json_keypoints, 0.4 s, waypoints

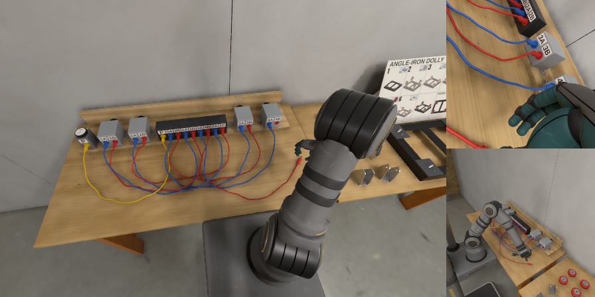R 367 -217 926, 8 -8 -99, 82 57 2, 23, tips 13 22 104, 20 57 106, 5 57 105. Base. Head -9 55. Camera 11 147 1553, 57 -9 -82, -15 -99 0
{"arm": {"points": [356.8, -208.3, 1045.3, 349.1, -229.6, 925.6, 384.1, -205.2, 926.6], "thumb": [12.6, 21.7, 104.3], "index": [19.9, 57.1, 105.7], "middle": [5.2, 56.7, 105.1]}, "base": [0.0, 0.0, 0.000], "head": [-0.151, 0.958]}

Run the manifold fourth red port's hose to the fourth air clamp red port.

{"arm": {"points": [371.2, -225.2, 1011.2, 369.4, -247.6, 891.4, 398.1, -216.6, 892.6], "thumb": [12.6, 21.9, 104.3], "index": [20.6, 57.9, 105.8], "middle": [5.4, 56.8, 104.9]}, "base": [0.0, 0.1, 0.000], "head": [-0.150, 0.958]}
